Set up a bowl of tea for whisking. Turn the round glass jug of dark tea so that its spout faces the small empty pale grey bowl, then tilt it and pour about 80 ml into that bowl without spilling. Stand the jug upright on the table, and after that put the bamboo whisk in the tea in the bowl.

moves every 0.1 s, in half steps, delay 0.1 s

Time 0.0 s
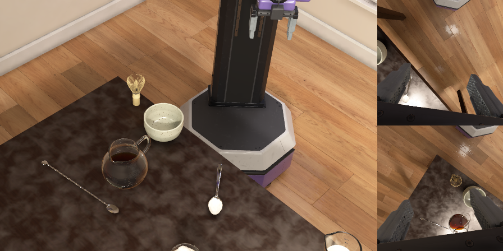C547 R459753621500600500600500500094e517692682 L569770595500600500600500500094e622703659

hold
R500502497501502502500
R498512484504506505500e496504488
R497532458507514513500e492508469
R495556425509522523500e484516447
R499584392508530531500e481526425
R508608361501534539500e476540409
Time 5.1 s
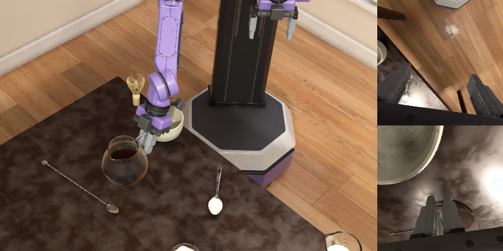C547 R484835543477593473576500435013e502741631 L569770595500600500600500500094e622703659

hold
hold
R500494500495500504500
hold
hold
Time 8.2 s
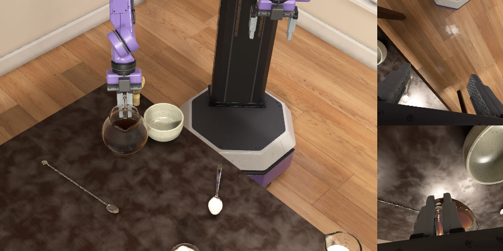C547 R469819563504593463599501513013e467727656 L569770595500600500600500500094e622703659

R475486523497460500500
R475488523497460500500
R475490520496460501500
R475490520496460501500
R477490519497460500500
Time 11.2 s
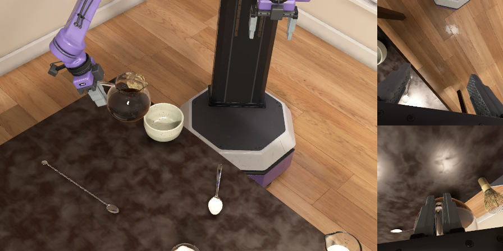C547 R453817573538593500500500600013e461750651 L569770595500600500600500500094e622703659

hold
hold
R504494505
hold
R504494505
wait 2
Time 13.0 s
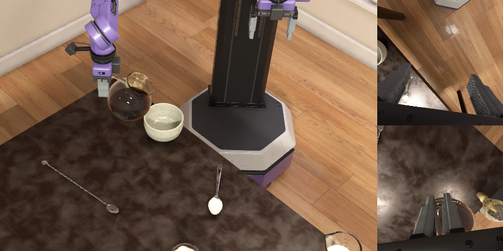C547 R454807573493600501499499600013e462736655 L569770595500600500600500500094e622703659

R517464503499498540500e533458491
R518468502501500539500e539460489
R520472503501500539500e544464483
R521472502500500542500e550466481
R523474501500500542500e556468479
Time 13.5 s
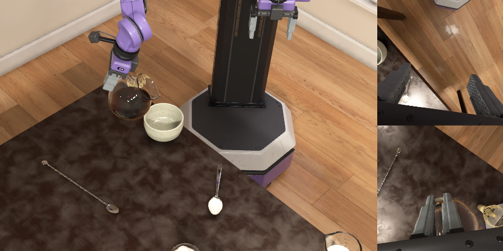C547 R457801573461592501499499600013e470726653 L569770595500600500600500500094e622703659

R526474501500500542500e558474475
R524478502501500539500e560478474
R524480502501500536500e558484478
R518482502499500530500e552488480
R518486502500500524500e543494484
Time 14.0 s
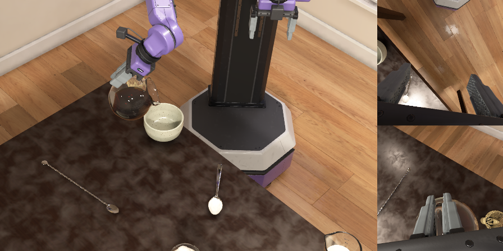C547 R462797573434575501499498600013e483721648 L569770595500600500600500500094e622703659

R514490502500500517500e531496488
R511492502501500512500e522500489
R507494503500500510500e516500491
R506494501500500507500
R506494501500500507500
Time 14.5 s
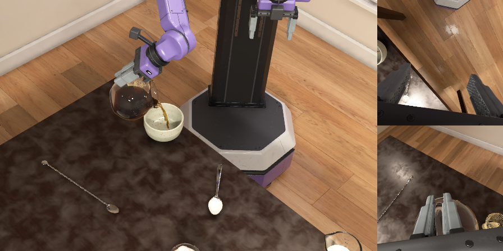C547 R464796573425566501500498600013e490720646 L569770595500600500600500500094e622703660

R506494501499500506500
R506494501499500506500
R507496503499500506500
R507494503500500507500
R506496501500500507500
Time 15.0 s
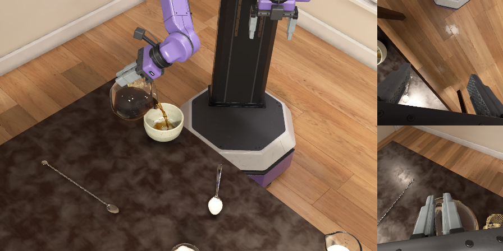C547 R465795573422562501500498600013e493720645 L569770595500600500600500500094e622703659

R506494501500500507500
hold
R504494502501500504500
R504496502
R504496502500500503500
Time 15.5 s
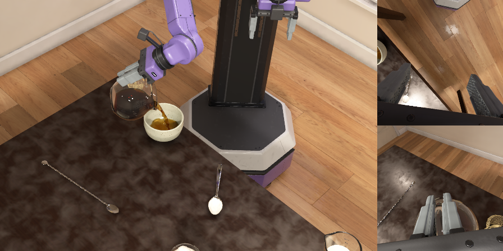C547 R466795573419559501500498600013e495720644 L569770595500600500600500500094e622703659

hold
hold
hold
hold
hold
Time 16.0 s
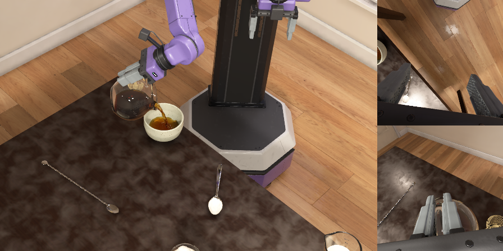C547 R466795573418558501500498600013e496720643 L569770595500600500600500500094e622703659

R497498500500500493500
R491500501500500483500
R484504502499500471500
R478508501500500463500
R474512502500500458500
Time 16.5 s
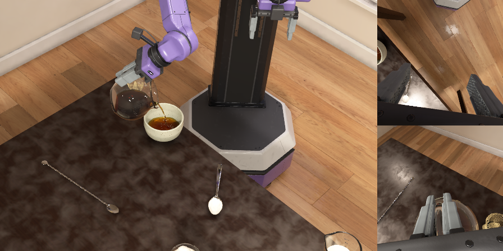C547 R464796573426567501500498600013e492720645 L569770595500600500600500500094e622703659

R474514502500500456500e422518529
R472516503498500457500
R470518502498502457500
R462520503497506458500
R459520505497508458500
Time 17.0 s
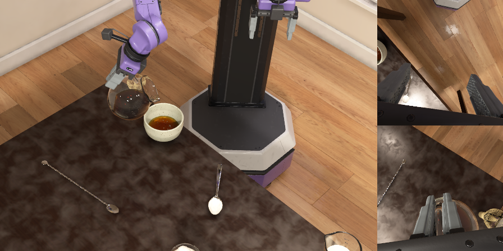C547 R458800573452588502500498600013e476723651 L569770595500600500600500500094e622703659

R457524506497508458500
R460526506498508460500
R463530507498508460500
R465534506498510460500
R469536505495510459500
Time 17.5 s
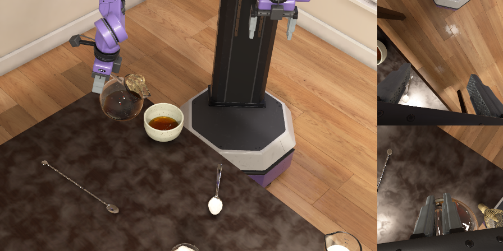C547 R449806575481598502506499600013e465732655 L569770595500600500600500500094e622703660

R473540507495510459500
R476542508492508459500
R479546508494508457500
R480550507492508459500
R485554506494510460500
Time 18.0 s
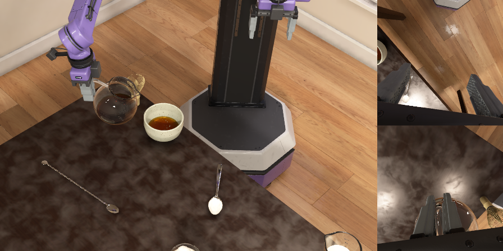C547 R443816576513599499512499599013e459743656 L569770595500600500600500500094e622703660

R489560505492510461500
R492566506493508463500
R495568506493506470500
R496566505495504479500
R498552504
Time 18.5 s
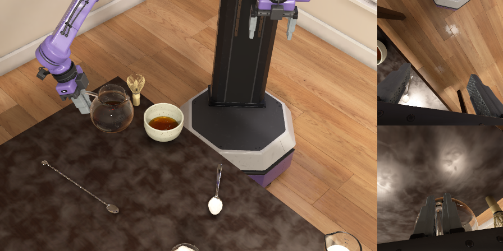C547 R441831577538592493518500598013e458757653 L569770595500600500600500500094e622703660

R500538503498502494500
R501522502
R503512500
hold
R501500502500500497500
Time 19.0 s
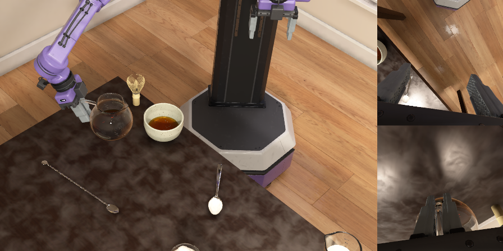C547 R440839577541591492519501598013e460764650 L569770595500600500600500500094e622703660

hold
hold
hold
R501500502500500500532
hold
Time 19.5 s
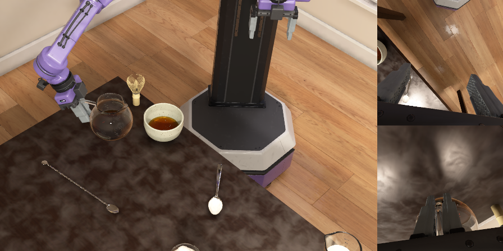C547 R440839577542591492519500598016e460766650 L569770595500600500600500500094e622703659

hold
hold
hold
hold
R500498500
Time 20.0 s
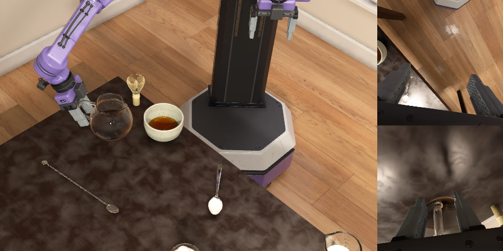C547 R440839577542591492519500598045e460766650 L569770595500600500600500500094e622703659

R498492501
R496484501
R492470503
R490454503
R490440503
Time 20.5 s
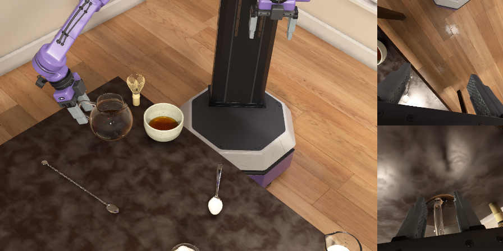C547 R439836577542591492519500598045e460765650 L569770595500600500600500500094e622703659

R490428503
R492424503503506498500
R495422504505516494500
R497424507513532488500
R498426511520548483500
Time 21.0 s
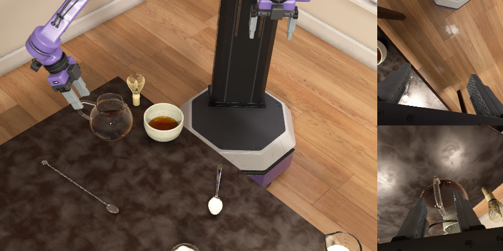C547 R437820578543590491525498597045e458757653 L569770595500600500600500500094e622703659

R500432517528562477500
R502440523533572471500
R503452532537578469500
R505460538540580466500e461482562
R506472545541578465500e458490572
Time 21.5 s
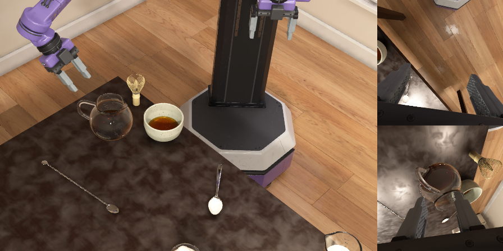C547 R437807582553583486565470570045e454751659 L569770595500600500600500500094e622703659

R508480549545576463500
R511492553546574462500
R514498557548574460500
R516508560550572459500
R517516562551570458500
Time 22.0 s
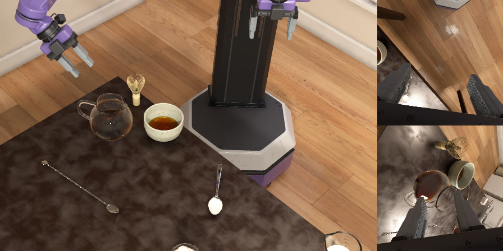C547 R439804593565573478576436510045e445751676 L569770595500600500600500500094e622703659

R519524560552566455500
R522530558553564454500
R525536556555562453500e496612584
R527542555556560452500e506600577
R527546552558558451500
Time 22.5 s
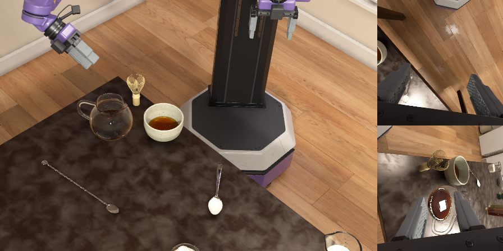C547 R444810606574560469541424450045e441768696 L569770595500600500600500500094e622703659

R528548546558556451500
R532552538559554448500
R534554530559552445500
R537558520561550444500
R538558512559546445500
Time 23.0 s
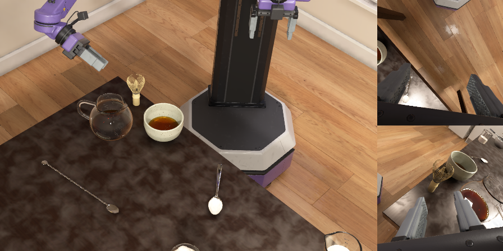C547 R451821615580545460485450415045e443781710 L569770595500600500600500500094e622703659

R540556504556540447500e506512515
R536548499548534453500
R528536495536526464500
R518524494524518475500
hold
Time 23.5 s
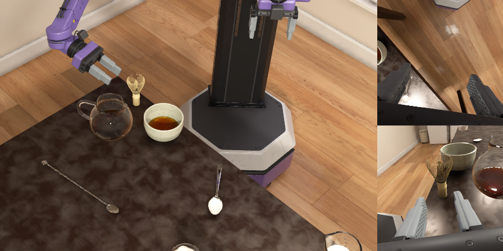C547 R458832615582532452451495413045e444783713 L569770595500600500600500500094e622703660

hold
hold
R500500500500500500500
hold
R508502497500500500507
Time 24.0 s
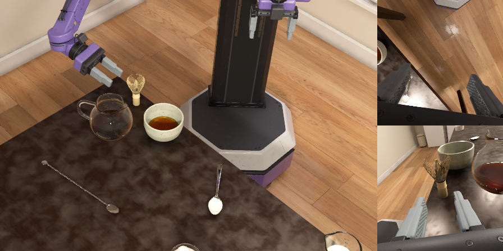C547 R459833615581531451448500414045e444783713 L569770595500600500600500500094e622703660

R519508489
R535514477
R549520465
R558524461e498506470
R559524462e500510473
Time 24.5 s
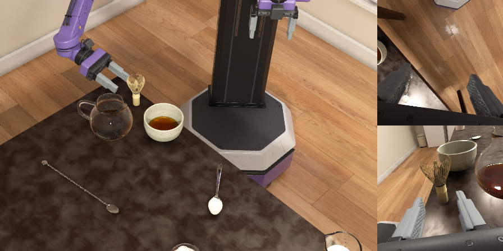C547 R465835610582531451449500414052e444783710 L569770595500600500600500500094e622703660

R554522466e501512474
R548518470e502512479
R541516475
R532512482
R521508488
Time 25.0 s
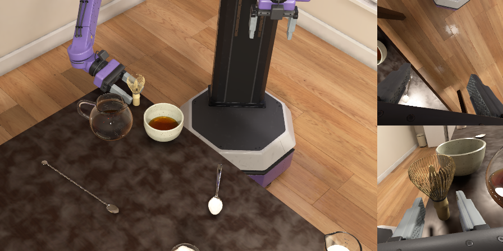C547 R476840603582531451449500414052e444785705 L569770595500600500600500500094e622703660

hold
hold
hold
hold
hold
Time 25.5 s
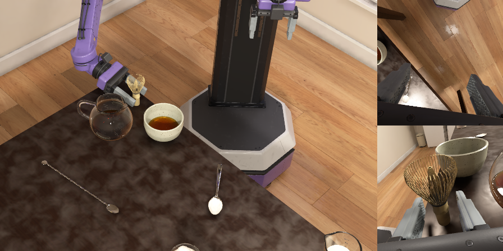C547 R478841602581531451449500414052e444786704 L569770595500600500600500500094e622703659

R499500498
hold
hold
R499500498
hold
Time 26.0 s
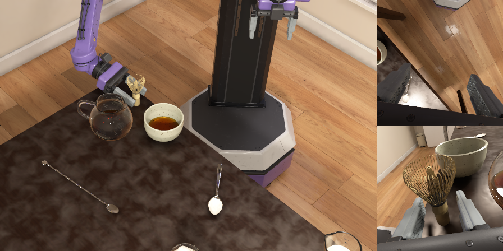C547 R478841602581531451449500414052e444786703 L569770595500600500600500500094e622703659

R500500500
hold
R501500502500500500460
R500500500500500500460
R500500500500500500465
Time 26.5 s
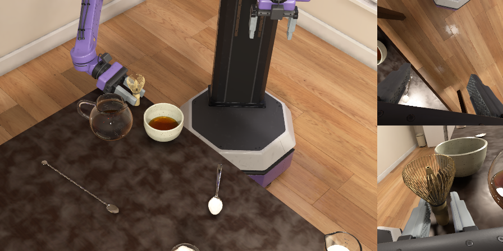C547 R478841602581531451448500414023e444786703 L569770595500600500600500500094e622703659

hold
hold
hold
R500496500
R500490500
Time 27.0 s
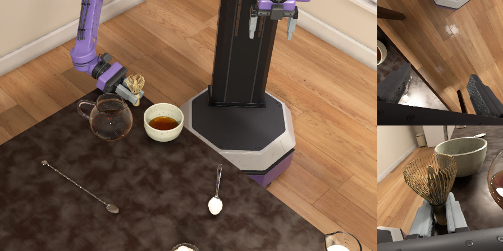C547 R477841602581531451448500414022e444786703 L569770595500600500600500500094e622703659

R502478499
R502462496498500504500
R505444494495502511500e490464517
R505430489490502520500e493468527
R509424486483502532500e497478534
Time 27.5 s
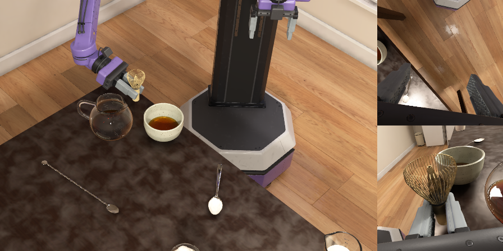C547 R478834601580533450448497415022e443782705 L569770595500600500600500500094e622703659

R508424480478502545500e500484534
R510428476474502556500
R509436471472500564500
R511442467475496568500
R513448463477494571500
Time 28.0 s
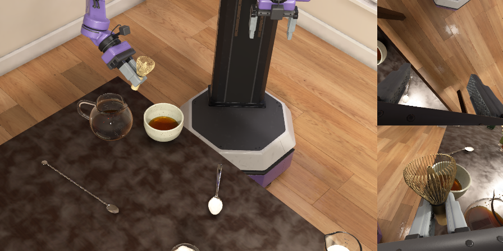C547 R480818596563551442455463419022e443777711 L569770595500600500600500500094e622703659

R515452459480490571500
R518456457481486573500
R519460454484484573500
R522466452485482572500
R524470448485478572500
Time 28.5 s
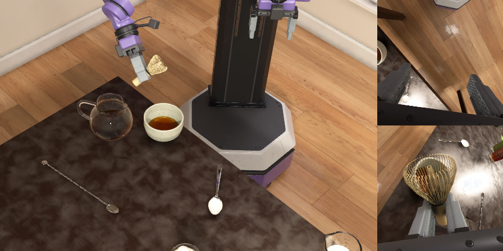C547 R483809587535570438491436423022e441769704 L569770595500600500600500500094e622703659

R526476447486476569500
R526482447486474569500
R526490447486474569500
R525496450484474571500
R522502452483476569500
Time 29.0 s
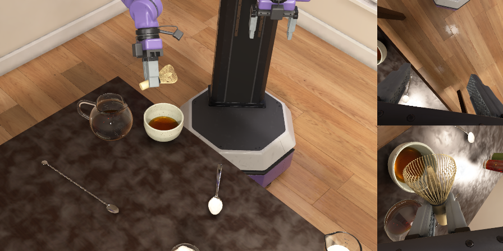C547 R489804576508575434540437434022e442758686 L569770595500600500600500500094e622703660

R518508457484476571500
R513512463484480571500
R509516469487482574500
R507520475489486574500
R503520480493488572500
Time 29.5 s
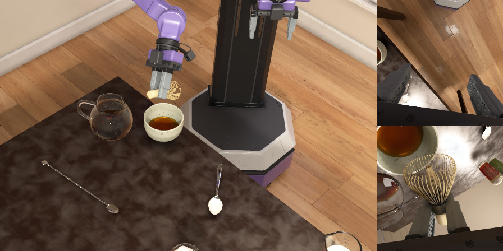C547 R492806567482564425578463449022e447751670 L569770595500600500600500500094e622703660

R499522488495492565500
R497518492497494554500
R498514497498498538500
R499508498499500523500
R500502500500500510500
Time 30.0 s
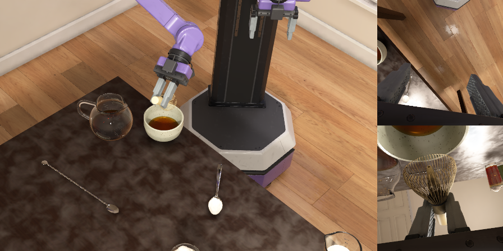C547 R493810564462549422589497455022e455749658 L569770595500600500600500500094e622703659

hold
hold
R498516501
R500534500
R500556500
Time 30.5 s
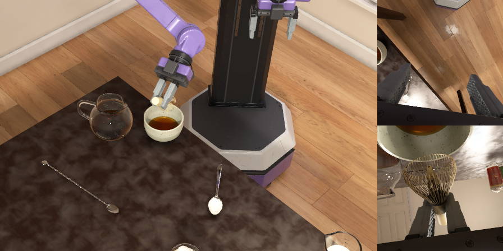C547 R492811564460548422589500455022e456748656 L569770595500600500600500500094e622703659

R500568500
R500572500
R500566500
R501556502
R501544502
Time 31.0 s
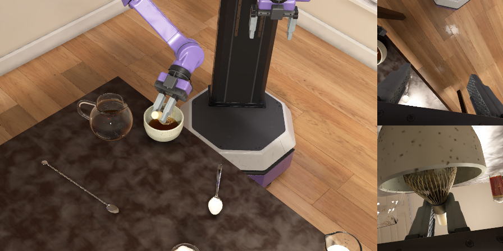C547 R492826564460548422589500454022e459753652 L569770595500600500600500500094e622703659

R501532502
R500522500
hold
hold
hold
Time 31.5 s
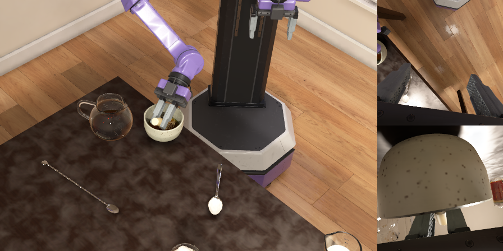C547 R492831564460548422589500455022e461755650 L569770595500600500600500500094e622703659

hold
R498504501501500502515
R498504501500500500512
hold
hold
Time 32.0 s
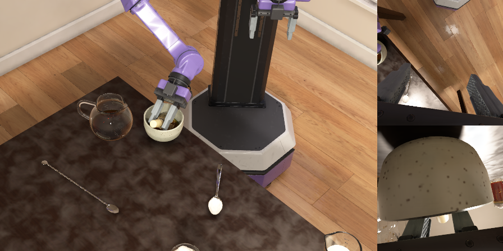C547 R492832564460548422589500455034e461756649 L569770595500600500600500500094e622703659

R501498502
hold
R502496503
R504490505e493502507
R505478514
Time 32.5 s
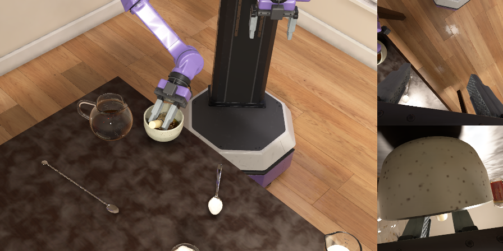C547 R492831564460548422589500455034e461756650 L569770595500600500600500500094e622703659

R510462525
R512446533
R509434540
R499426540
R488424538
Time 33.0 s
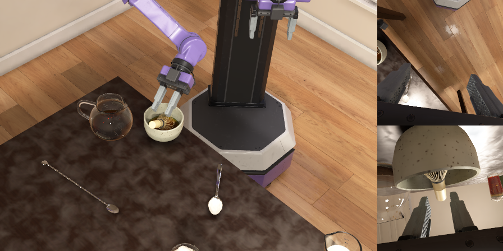C547 R494821571461548422589500455034e457753654 L569770595500600500600500500094e622704660

R473428534
R459434529
R445442527
R434452521
R427464518
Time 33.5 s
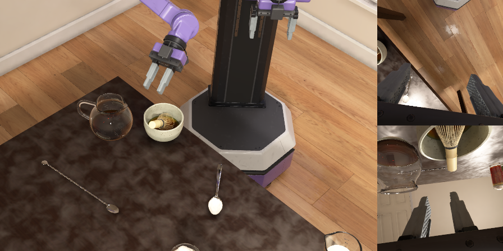C547 R487807578461548422589500455034e448751669 L569770595500600500600500500094e622704660

R428474513
R441482511
R457488506
R474494504
hold
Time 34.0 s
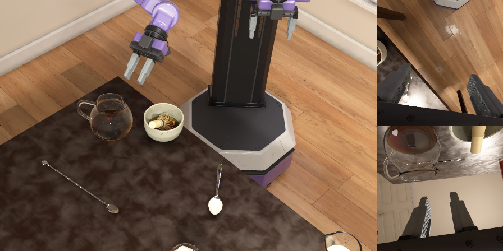C547 R474802580461548422589499455034e442759685 L569770595500600500600500500094e622704660

hold
hold
hold
hold
hold
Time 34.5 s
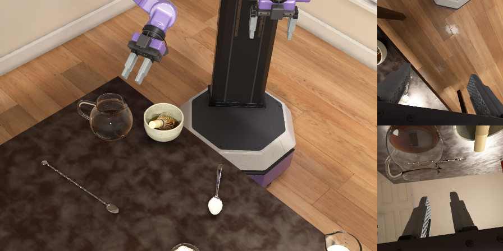C547 R473802581461548422589500455034e441760687 L569770595500600500600500500094e622704660

hold
hold
hold
hold
hold
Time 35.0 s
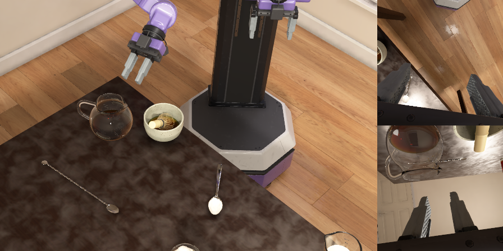C547 R473802581460548422589500455034e441760687 L569770595500600500600500500094e622704660

hold
hold
hold
hold
hold
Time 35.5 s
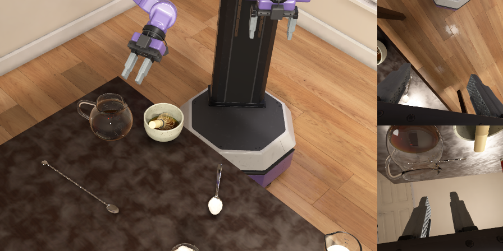C547 R473802581460548422589500455034e441760687 L569770595500600500600500500094e622704660

done
